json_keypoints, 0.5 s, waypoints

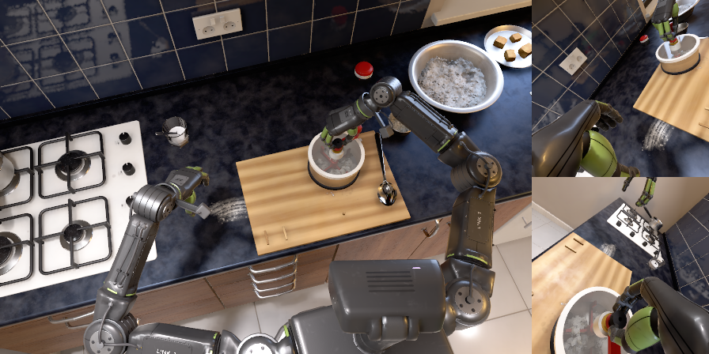R 560 -134 161, -1 -1 -100, 12 99 -1, 21, tips 15 28 124, 23 63 125, 7 65 126, -10 42 56, -22 42 51. L 462 283 239, 0 -5 -100, -86 51 -3, 73, tips 15 -2 125, 21 -90 125, 4 -91 125, -13 -91 121, -28 -90 109. Base. Camera -39 186 1263, 44 -7 -89, -25 -97 -4
{"right": {"points": [561.0, -133.0, 281.1, 557.6, -154.1, 161.2, 562.6, -113.3, 161.0], "thumb": [14.9, 28.4, 124.2], "index": [23.1, 63.4, 124.7], "middle": [6.5, 65.5, 125.7], "ring": [-10.3, 41.5, 56.4], "little": [-21.8, 41.5, 50.9]}, "left": {"points": [461.7, 288.9, 358.8, 422.1, 306.8, 237.6, 502.2, 259.7, 240.2], "thumb": [14.8, -2.5, 124.6], "index": [21.2, -90.4, 125.2], "middle": [4.1, -90.5, 125.2], "ring": [-12.6, -91.3, 121.4], "little": [-27.6, -90.0, 108.5]}, "base": [0.0, 0.0, 0.000]}

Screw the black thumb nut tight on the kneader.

{"right": {"points": [559.3, -133.8, 281.9, 547.9, -140.4, 162.0, 569.6, -127.7, 161.9], "thumb": [16.3, 40.9, 121.2], "index": [23.3, 58.1, 123.7], "middle": [5.5, 58.0, 122.7], "ring": [-10.2, 43.3, 55.6], "little": [-21.4, 41.5, 50.6]}, "left": {"points": [461.1, 288.2, 358.9, 421.6, 306.0, 237.7, 501.4, 258.8, 240.3], "thumb": [15.3, -2.6, 123.9], "index": [21.1, -90.5, 125.1], "middle": [4.1, -90.3, 125.2], "ring": [-12.5, -91.2, 121.2], "little": [-27.6, -90.2, 108.5]}, "base": [-0.1, -0.2, 0.000]}
